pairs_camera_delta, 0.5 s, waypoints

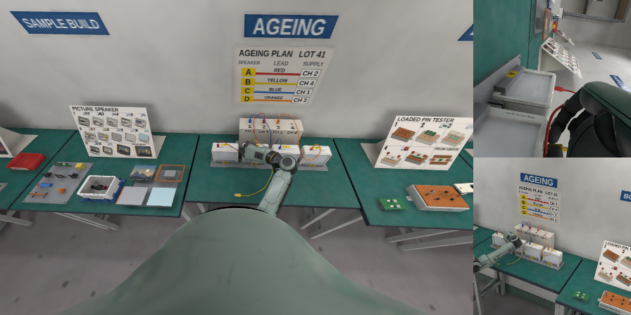R 66 -59 865, -15 -46 88, -98 -4 -19, 0, tips 19 45 128, 26 68 134, 9 54 75, -14 52 67. Base. Camera 1575, 0 -58 -81

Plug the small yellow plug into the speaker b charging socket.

position x=+2 y=+0 z=+2 rotation rx=-0.1 ry=+1.5 rz=+2.1 thumb thumb_x=+5 thumb_y=+10 thumb_z=-4 index index_x=+2 index_y=-15 index_z=-9 middle middle_x=+0 middle_y=+0 middle_z=+0 ring ring_x=+0 ring_y=-1 ring_z=+0
